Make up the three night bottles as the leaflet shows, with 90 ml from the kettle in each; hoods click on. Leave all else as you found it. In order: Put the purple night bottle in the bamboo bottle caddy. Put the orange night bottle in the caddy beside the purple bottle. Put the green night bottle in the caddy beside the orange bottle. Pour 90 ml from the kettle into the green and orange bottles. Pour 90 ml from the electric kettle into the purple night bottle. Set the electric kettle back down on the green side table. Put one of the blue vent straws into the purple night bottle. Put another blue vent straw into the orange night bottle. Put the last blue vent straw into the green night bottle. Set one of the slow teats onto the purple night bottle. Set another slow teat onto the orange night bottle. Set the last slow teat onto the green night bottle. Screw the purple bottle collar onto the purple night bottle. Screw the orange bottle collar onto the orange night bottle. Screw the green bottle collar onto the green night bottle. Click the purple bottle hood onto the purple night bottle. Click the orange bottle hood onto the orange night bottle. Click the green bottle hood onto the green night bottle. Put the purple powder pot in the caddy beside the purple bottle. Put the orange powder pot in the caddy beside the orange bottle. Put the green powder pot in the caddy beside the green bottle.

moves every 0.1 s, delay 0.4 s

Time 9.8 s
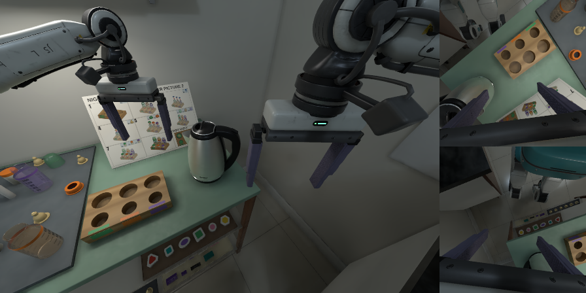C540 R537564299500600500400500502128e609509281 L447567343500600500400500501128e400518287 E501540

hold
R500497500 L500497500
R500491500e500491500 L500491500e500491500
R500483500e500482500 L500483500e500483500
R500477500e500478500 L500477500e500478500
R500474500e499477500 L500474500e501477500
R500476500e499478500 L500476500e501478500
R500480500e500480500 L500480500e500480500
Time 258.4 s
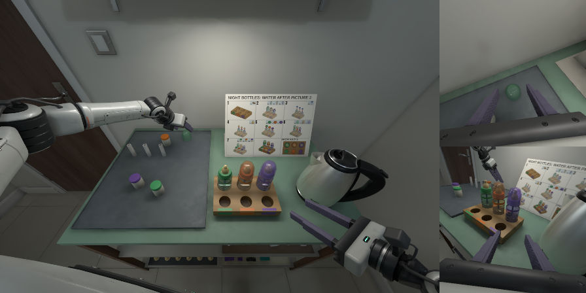C544 R568616302453547575585500553063e639542204 L457616406516579559597500475072e408540306 E512544

hold
hold
hold
hold
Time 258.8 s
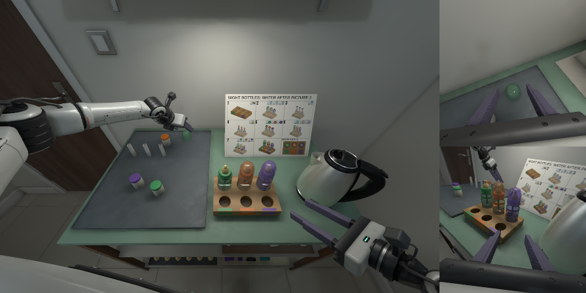C544 R568616302453547575585500553063e639542204 L457616406516579559597500475072e408540306 E512544

hold
hold
hold
hold
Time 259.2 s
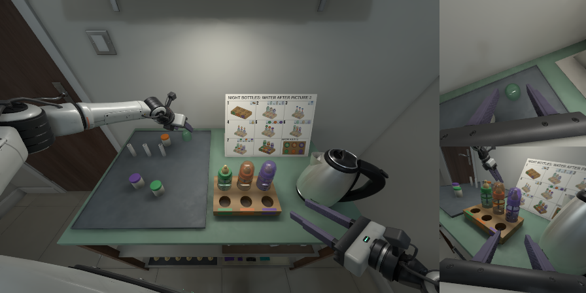C544 R568616302453547575585500553063e639542204 L457616406516579559597500475072e408540306 E512544

L500509503
L501519507
L501527509
L501529510
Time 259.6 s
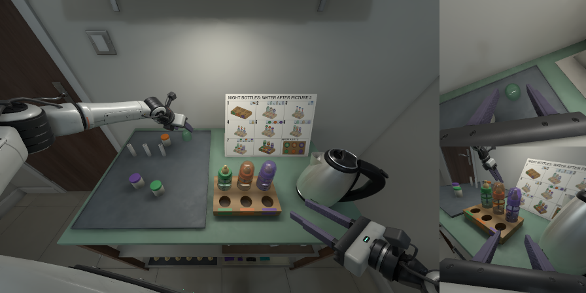C544 R568616302453547575585500553063e639542204 L457616406516579559597500475072e408540306 E512544

L501524508
L501515505
L500507503
hold
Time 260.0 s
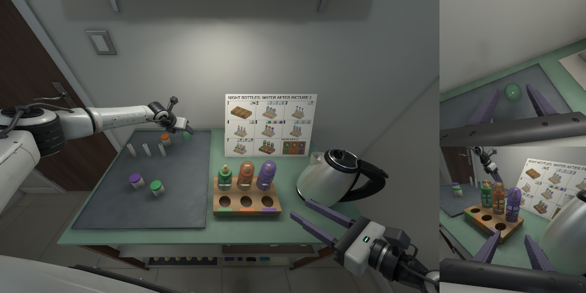C544 R568616302453547575585500553063e639542204 L457624409516579559597500475072e412544307 E512544

hold
hold
hold
hold
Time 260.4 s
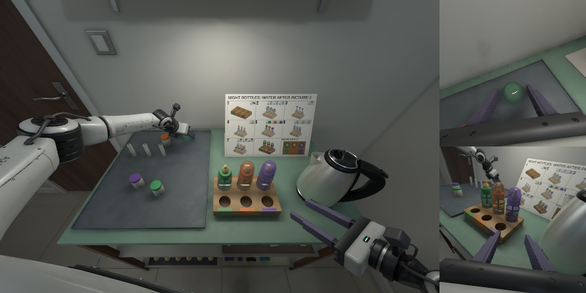C544 R568616302453547575585500553063e639542204 L457631411516579559597500475072e417549309 E512544

hold
hold
hold
hold
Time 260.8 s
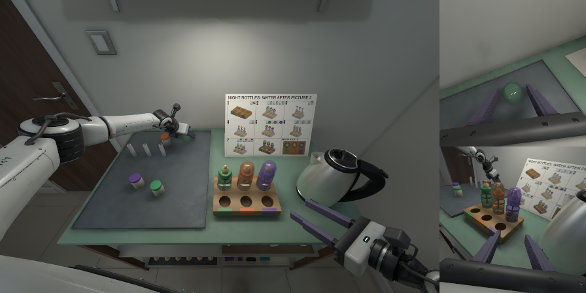C544 R568616302453547575585500553063e639542204 L457631411516579559597500475072e417549309 E512544

hold
hold
L500500500500500500473
hold
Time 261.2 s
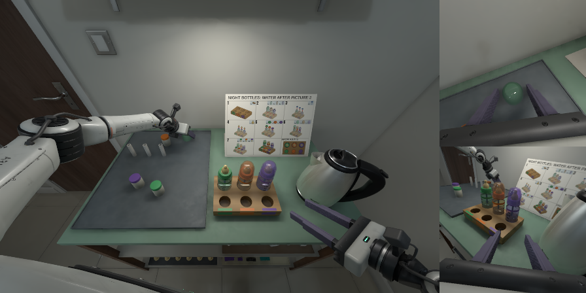C544 R568616302453547575585500553063e639542204 L457631411516579559597500475072e417549309 E512544

hold
hold
hold
hold
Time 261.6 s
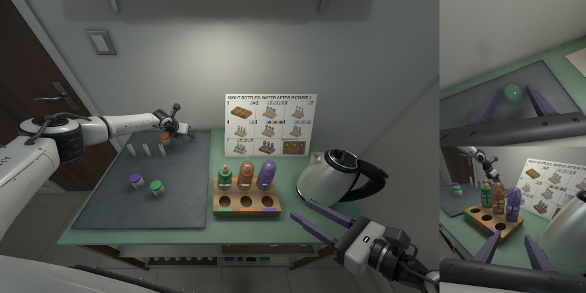C544 R568616302453547575585500553063e639542204 L457631411516579559597500475072e417549309 E512544

hold
hold
L500498500500500500497
L501487498
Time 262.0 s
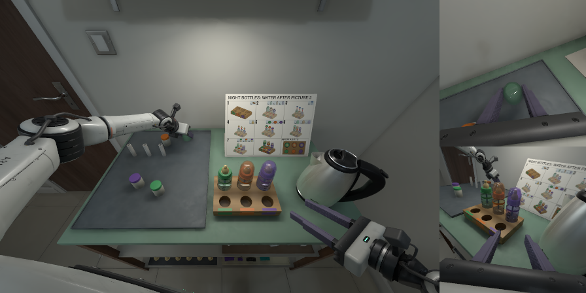C544 R568616302453547575585500553063e639542204 L457631411516579559597500475048e417549309 E512544

L503475495
L509471486500501500500
L515472477500502500500
L521473468500506500500e480478492
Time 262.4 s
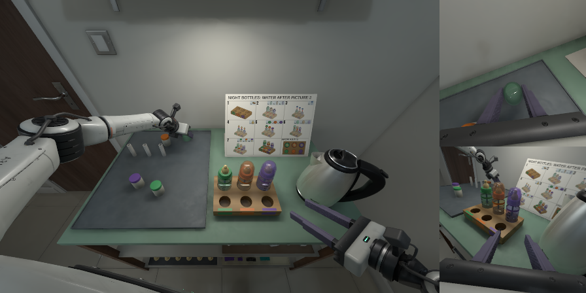C544 R568616302453547575585500553063e639542204 L457631411516579559597500475047e416549309 E512544

L525474462499509500500
L527475459499511500500
L528476458499513500500
L528477458499513500500
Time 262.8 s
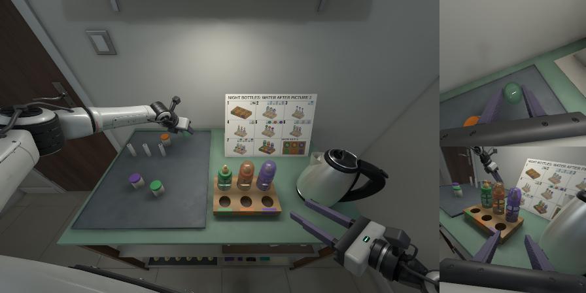C544 R568616302453547575585500553063e639542204 L461619405516579560596500473047e410542307 E512544

L529477457500513500500
L529479457500513500500
L529480456499513500500e493489494
L529481456499513500500e496488496
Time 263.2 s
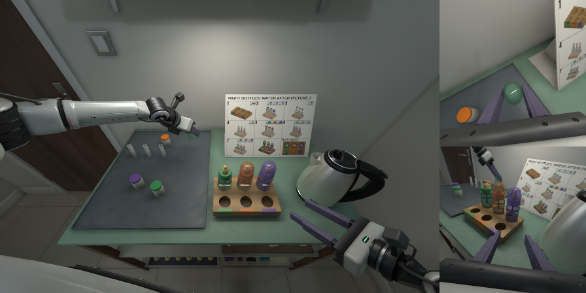C544 R568617302453547575585500553063e639542204 L473608388526579556591500458047e401535302 E512544

L529483455499514500500e499491498
L530485455499514500500e501493500
L530488454499513500500e503495502
L529491455499512500500e507494504
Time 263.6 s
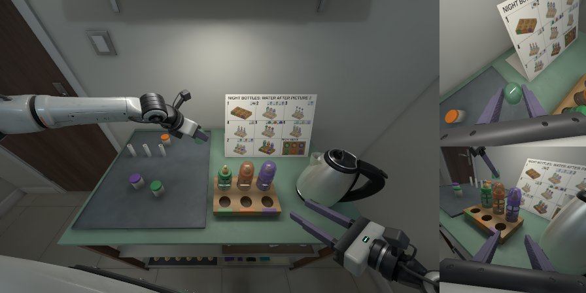C544 R568616302453547575585500553063e639542204 L486598369536578551581501441047e397530299 E512544

L527494458500511500500e507495505
L523499463500508500500e510498507
L519502470499505499500e511500507
L511502483e507500504
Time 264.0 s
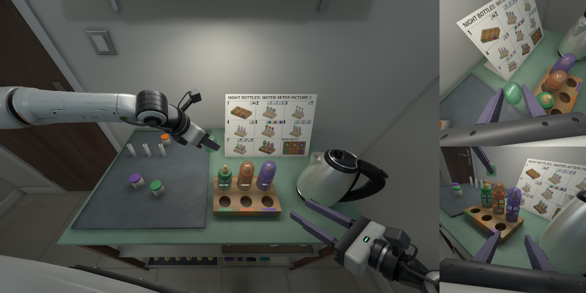C544 R568616302453547575585500553063e639542204 L499591348545579542568500426047e397527299 E512544

hold
hold
hold
hold
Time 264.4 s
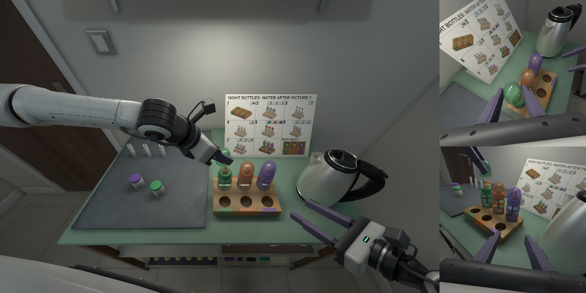C544 R568616302453547575585500553063e639542204 L509590332550579536558500419047e401525301 E512544

hold
hold
hold
hold
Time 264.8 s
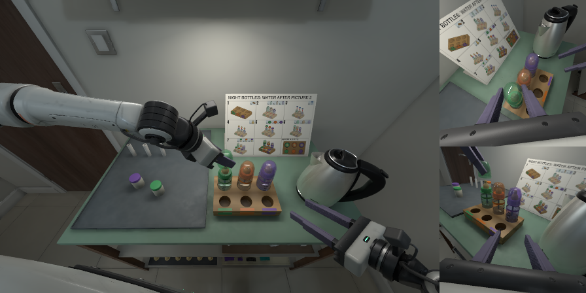C544 R568616302453547575585500553063e639542204 L510590331550579535558500418047e402525302 E512544

hold
hold
L501510500500500500493
L501520500
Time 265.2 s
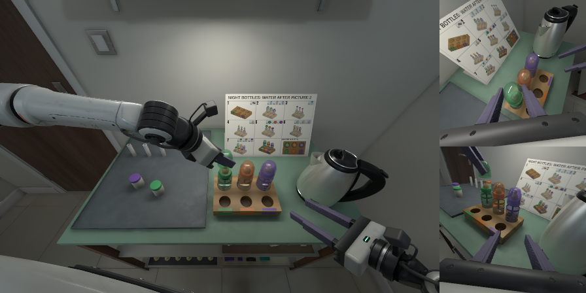C544 R568616302453547575585500553063e639542204 L510590331551579535558500418047e402525302 E512544

L501524500
L500524500500500500504
L500520499
L500514499
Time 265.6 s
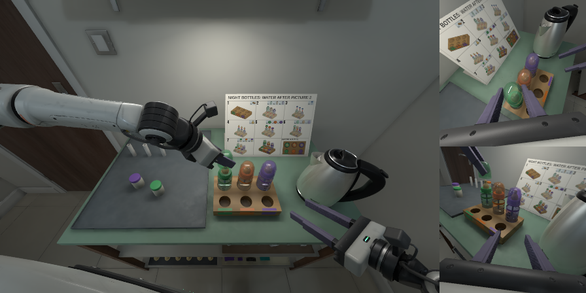C544 R568616302453547575585500553063e639542204 L510592331550579535558500418047e402526302 E512544

L500509500500500500490
L500507500
L500503500
L499503500500500501500
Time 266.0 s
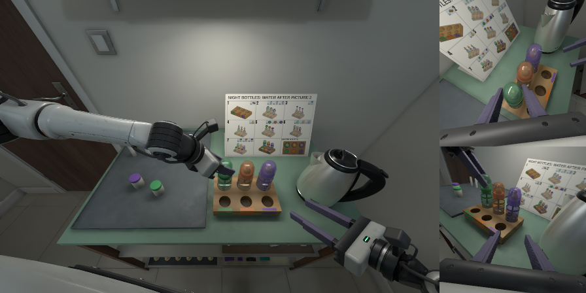C544 R568616302453547575585500553063e639542204 L510602331551579535558500418049e403532303 E512544

Le502497501
hold
hold
hold
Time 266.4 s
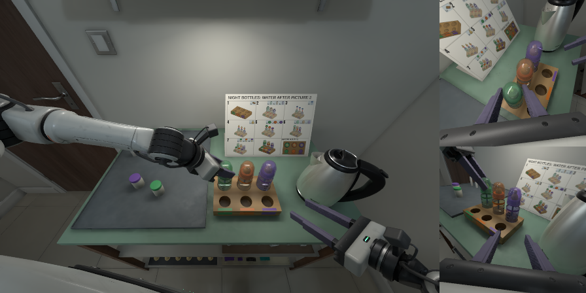C544 R568616302453547575585500553063e639542204 L510604331551578535558500418050e403534303 E512544

hold
hold
hold
hold
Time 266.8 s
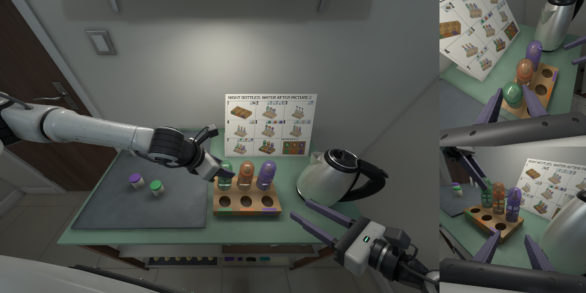C544 R568616302453547575585500553063e639542204 L510604331551578536557500418051e403533304 E512544

hold
hold
hold
hold
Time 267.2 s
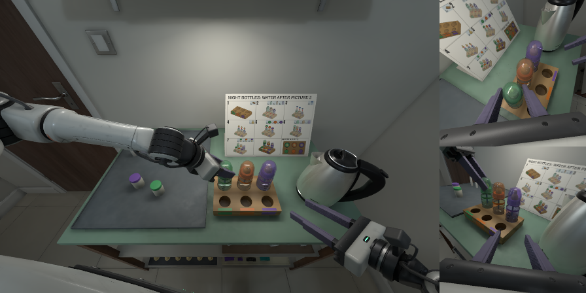C544 R568616302453547575585500553063e639542204 L510604331551578536557500418051e403533304 E512544

hold
hold
hold
L500506500
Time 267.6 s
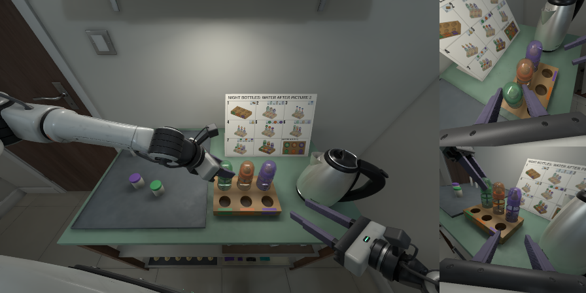C544 R568616302453547575585500553063e639542204 L510604331551578536557500418051e403533304 E512544

L500509500
L499513500
L499515500
L499518500
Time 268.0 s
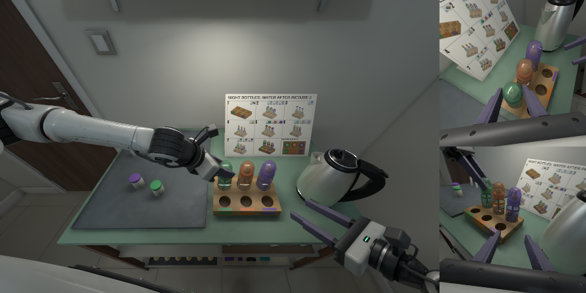C544 R568616302453547575585500553063e639542204 L510604331551579536557500418051e403533304 E512544

L499519500
hold
hold
L499515500
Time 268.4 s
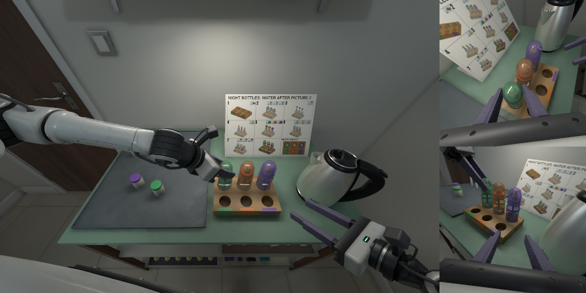C544 R568616302453547575585500553063e639542204 L511604331551578536557501418051e403534304 E512544

L499511500
L499506500
L499501500
L499498500
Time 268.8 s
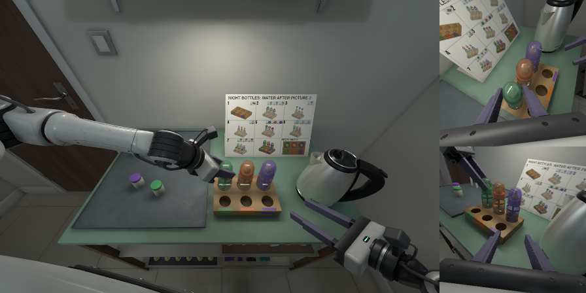C544 R568616302453547575585500553063e639542205 L511604332552577537557501418051e403535304 E512544

L500497500
L501496500
hold
L500499500
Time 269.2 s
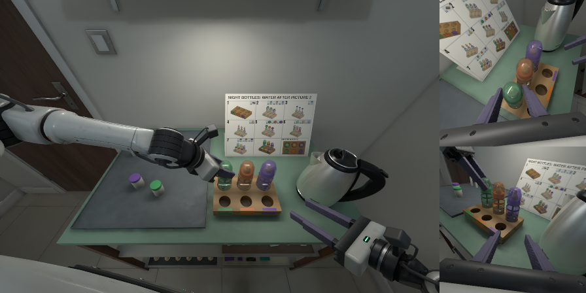C544 R568616302453547575585500553063e639542204 L510604331551578536557500418051e403534303 E512544

hold
hold
hold
hold
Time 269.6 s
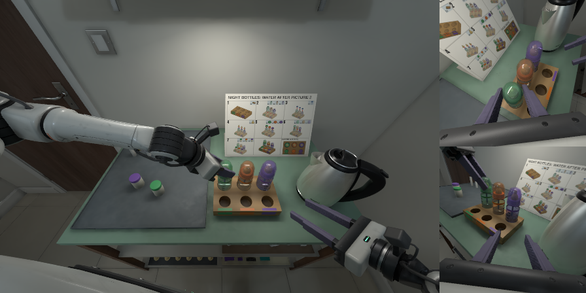C544 R568616302453547575585500553063e639542204 L510603331550579535558500418051e403533304 E512544

hold
hold
hold
hold
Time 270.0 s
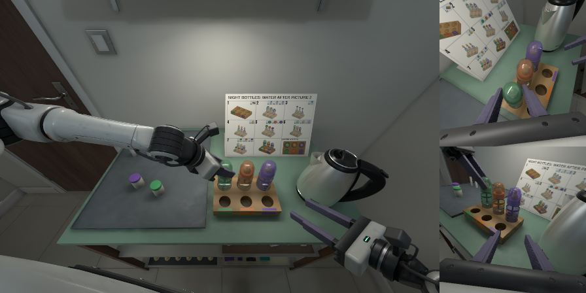C544 R568616302453547575585500553063e639542204 L510603331550579535558500418051e403533303 E512544

L500501500
L500503500
L500503500
L500502500e499499500
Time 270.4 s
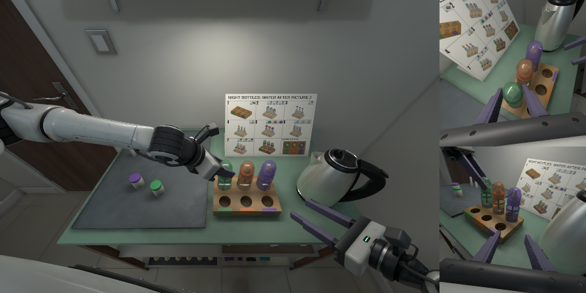C544 R568616302453547575585500553063e639542204 L510603331550579535558500418051e403533303 E512544

Le499498500
hold
hold
hold
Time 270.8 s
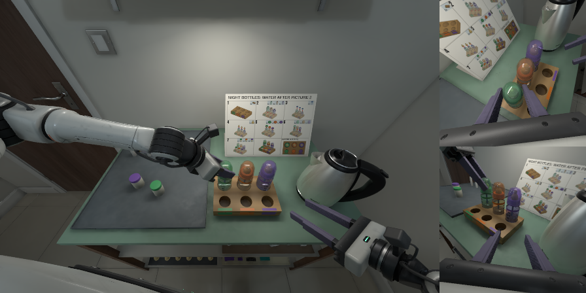C544 R568616302453547575585500553063e639542204 L510604331550579535557500418051e403534304 E512544

hold
hold
hold
hold
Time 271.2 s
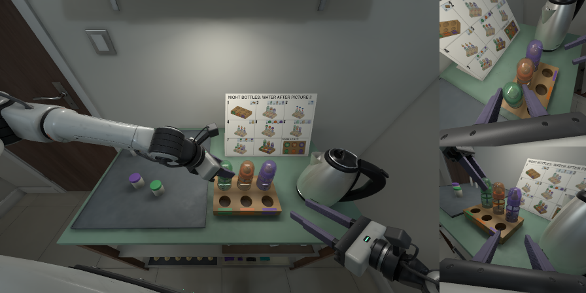C544 R568616302453547575585500553063e639541204 L510604331550579535557500418051e403533304 E512544

L500501500
hold
hold
hold
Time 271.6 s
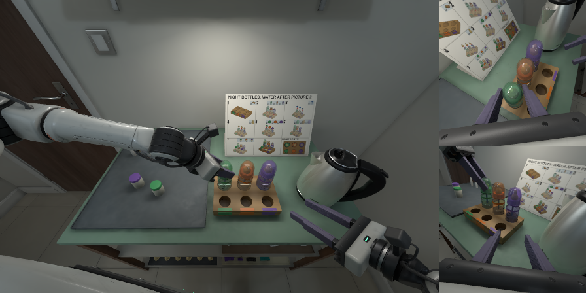C544 R568616302453547575585500553063e639541204 L510604331550579535557500418051e403533304 E512544

hold
hold
hold
hold
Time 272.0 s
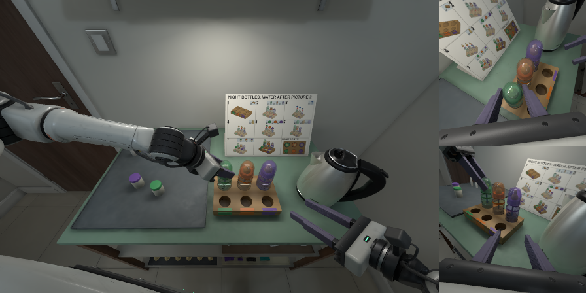C544 R568616302453547575585500553063e639541204 L510604331550579536557500418051e403533304 E512544

hold
hold
hold
hold
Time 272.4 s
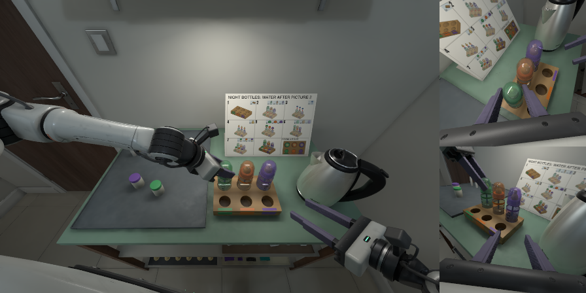C544 R568616302453547575585500553063e639541204 L510604331550579536557500418051e403533304 E512544

hold
hold
hold
hold
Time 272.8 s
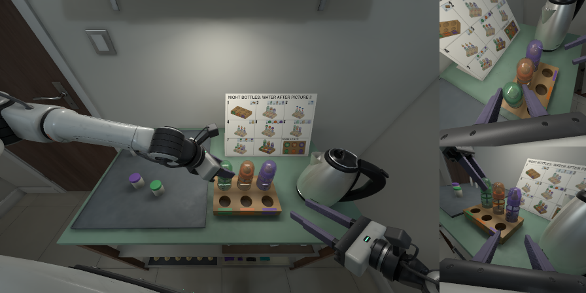C544 R568616302453547575585500553063e639541204 L510604331550579536557500418051e403533304 E512544

hold
hold
hold
hold
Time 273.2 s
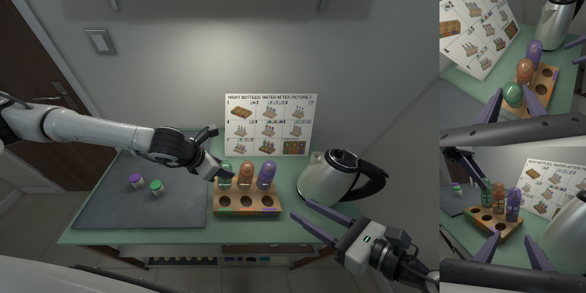C544 R568616302453547575585500553063e639541204 L510604331550579536557500418051e403533304 E512544

hold
hold
hold
hold
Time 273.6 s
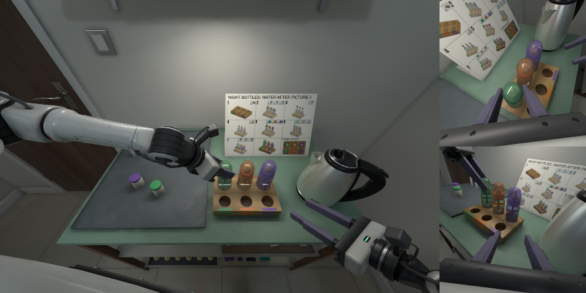C544 R568616302453547575585500553063e639541204 L510604331550579536557500418051e403533304 E512544

hold
hold
hold
hold
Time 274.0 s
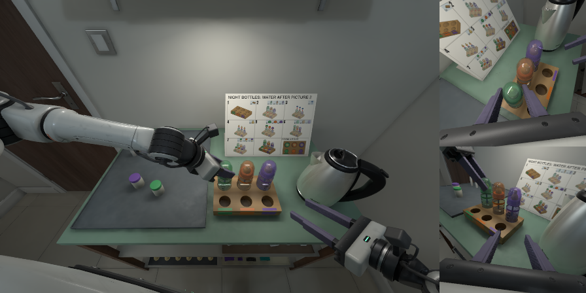C544 R568616302453547575585500553063e639541204 L510604331550579536558500418051e403533304 E512544

hold
hold
hold
hold
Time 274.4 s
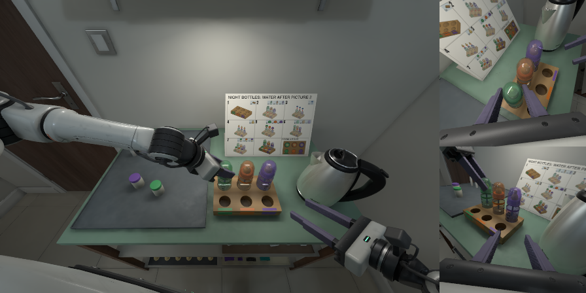C544 R568616302453547575585500553063e639541204 L510604331550579536558500418051e403533304 E512544

hold
hold
hold
hold
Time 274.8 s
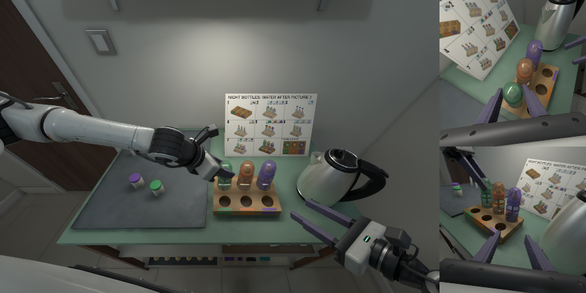C544 R568616302453547575585500553063e639541204 L510604331550579536558500418051e403533304 E512544

L500501500500500500521
hold
hold
hold
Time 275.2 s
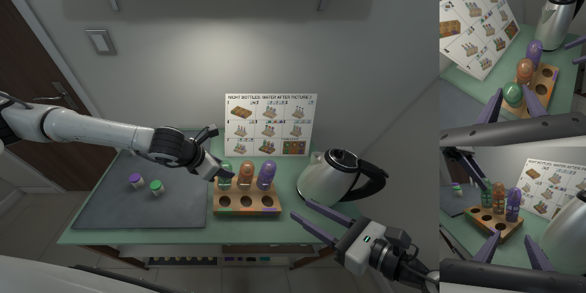C544 R568616302453547575585500553063e639541204 L510604331550579536558500418051e403533304 E512544

hold
hold
hold
L497489498
